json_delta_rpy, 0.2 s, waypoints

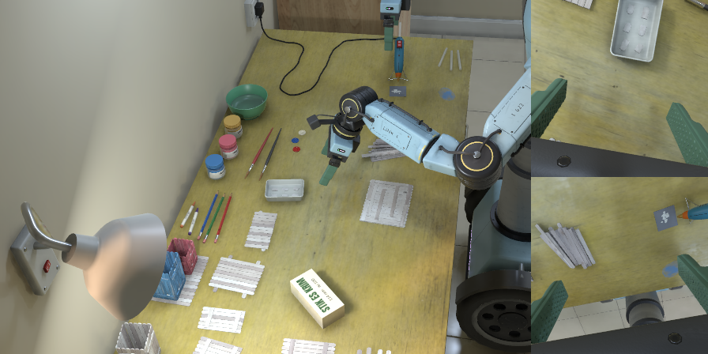R 421 14 277, 0 0 -100, 0 -100 0, 110. L 535 367 112, 40 7 -92, 15 -99 -1, 100. Camera 240 1619 1312, 25 -68 -69, -96 -25 -10

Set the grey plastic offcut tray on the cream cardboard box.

{"right": {"position": {"x": 0.0, "y": 0.0, "z": -0.1}}, "left": {"position": {"x": 25.5, "y": -1.3, "z": -17.3}, "rotation": {"roll": -0.1, "pitch": -0.6, "yaw": 0.2}, "grip": 0.89}}
